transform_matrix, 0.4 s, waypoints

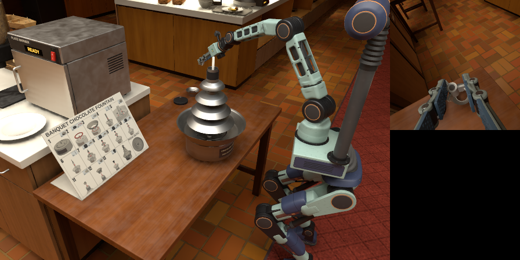R 679 -389 259, 68 -38 -63, -49 -87 0, 31. Base. Camera 151 1313 923, 27 -80 -54, -95 -33 1
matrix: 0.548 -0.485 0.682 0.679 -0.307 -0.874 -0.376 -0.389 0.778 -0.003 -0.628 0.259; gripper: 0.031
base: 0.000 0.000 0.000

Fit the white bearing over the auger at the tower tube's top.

matrix: 0.513 -0.585 0.629 0.632 -0.366 -0.811 -0.456 -0.269 0.777 0.004 -0.630 0.356; gripper: 0.019
